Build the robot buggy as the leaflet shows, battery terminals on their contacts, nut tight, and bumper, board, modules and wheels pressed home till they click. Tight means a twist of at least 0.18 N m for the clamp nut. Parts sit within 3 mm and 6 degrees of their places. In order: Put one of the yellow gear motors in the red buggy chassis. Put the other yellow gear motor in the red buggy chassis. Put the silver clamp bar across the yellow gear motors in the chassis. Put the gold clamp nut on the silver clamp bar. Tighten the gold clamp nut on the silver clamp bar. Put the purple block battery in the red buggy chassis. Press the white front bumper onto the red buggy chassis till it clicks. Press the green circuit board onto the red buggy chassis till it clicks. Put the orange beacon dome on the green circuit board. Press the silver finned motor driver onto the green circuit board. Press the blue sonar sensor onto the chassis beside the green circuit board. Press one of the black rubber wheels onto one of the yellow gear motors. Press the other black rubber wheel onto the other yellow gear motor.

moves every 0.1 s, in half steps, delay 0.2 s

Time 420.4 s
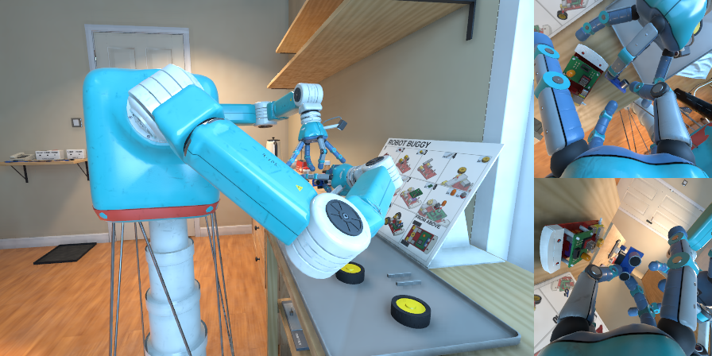C510 R543538447461524589516407532010t500489623i577500621m500513623r424500621e521536342 L536526449509597476537474411028t500521624i596500609m500479623r409500613e497485525

L498498499
L500502500
L499508497501502498500
L497510496
L497512496
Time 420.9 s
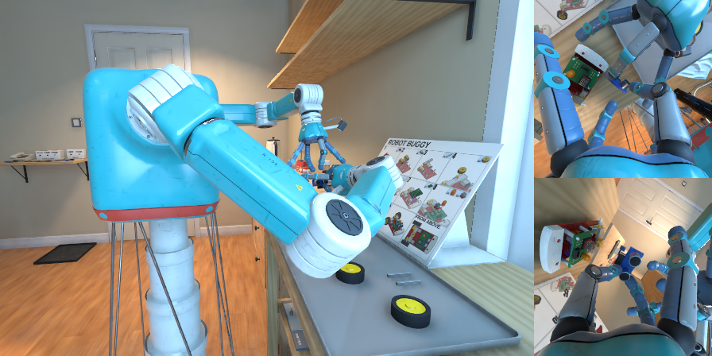C510 R543538447461524589516407532010t500489623i577500621m500513623r424500621e521536342 L536527449510597476536474411028t500521624i596500609m500479623r408500612e497486525

L497514496
L499514497502502501500
L500514496
L500514496
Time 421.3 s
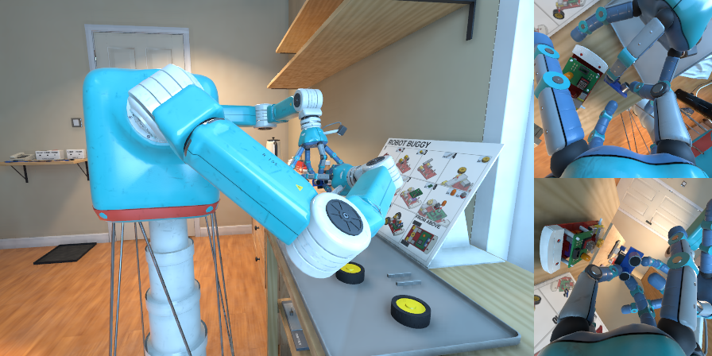C510 R543538447461524589516407532010t500489623i577500621m500513623r424500621e521536342 L536531449509597476535474410028t500521624i596500609m500479623r408500612e498488525

L499514497
L499512497
L500508496
L500504496
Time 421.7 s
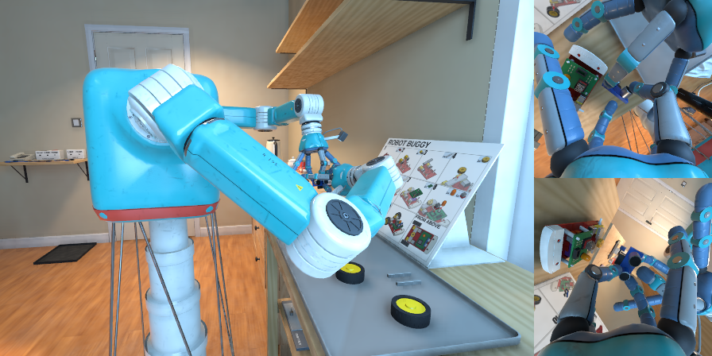C510 R543538447461524589516407532010t500489623i577500621m500513623r424500621e521536342 L536535448509597477535475410028t500521624i596500609m500479623r408500612e498490524

L497502496
hold
L498498499
hold
